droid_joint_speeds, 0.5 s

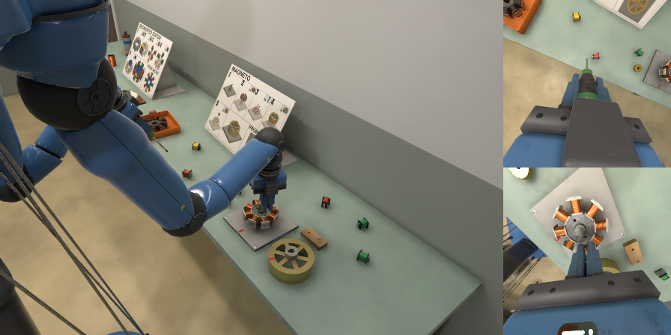R joints -4 19 81 0 -99 128, 548 -181 97, 0 0 -100, 83 -55 0, 8. L joints 6 -10 136 3 -95 -5, 448 242 242, 52 0 -85, 0 -100 0, 30. Torso joints 795. Base. Camera -109 -683 836, 62 53 -59, 65 -76 1

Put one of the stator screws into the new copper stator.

[-0.01, 0.00, -0.03, 0.00, 0.03, 0.01, 0.93, 0.00, 0.00, 0.00, 0.00, 0.00, 0.00, 1.00, 0.000, 0.000, 0.000, 0.000]
